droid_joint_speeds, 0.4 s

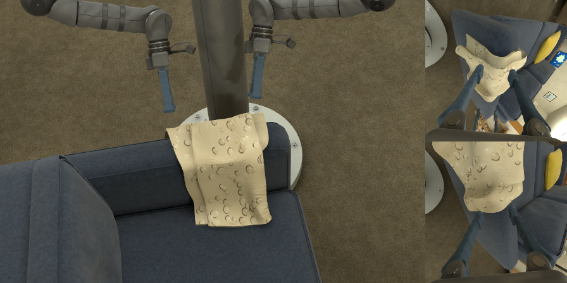R joints 41 36 -125 119 -1 -90 41, 283 -85 646, 64 27 -72, 66 28 69, 62. L joints -6 42 -89 119 -21 -99 57, 182 155 646, 72 3 -69, 66 28 70, 62. Camera 1407 499 2091, -56 -23 -79, -27 96 -9

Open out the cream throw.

[0.03, -0.09, 0.01, -0.21, -0.03, 0.17, 0.02, 0.50, 0.05, -0.04, 0.09, -0.14, 0.10, 0.04, -0.01, 0.50]
